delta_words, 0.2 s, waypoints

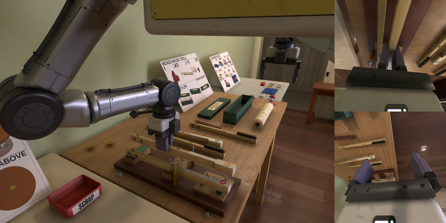R 397 184 777, 0 100 0, 84 0 -54, 94. L -13 353 596, 0 100 -1, 55 1 84, 12. Camera 455, -1 37 93, 100 1 0

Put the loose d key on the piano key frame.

R right 0 L down 7 away 1 close 4
